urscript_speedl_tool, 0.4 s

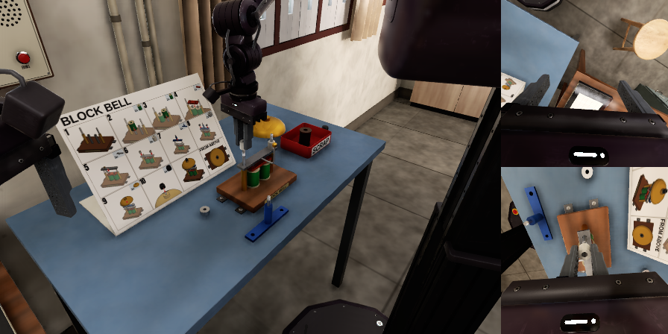R -18 391 697, 0 100 0, -70 0 72, 19. L -219 224 205, 0 100 0, -29 0 -96, 110. Base. Camera 1382, 0 56 83, 100 0 0

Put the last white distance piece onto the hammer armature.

speedl(in_tool([0.001, -0.001, 0.018, 0.00, 0.00, 0.00]), a=5) # right
rq_move(231) # right
speedl(in_tool([0.000, 0.000, 0.000, 0.00, 0.00, 0.00]), a=5) # left
rq_move(0) # left
set_base([0.000, 0.000, 0.000])
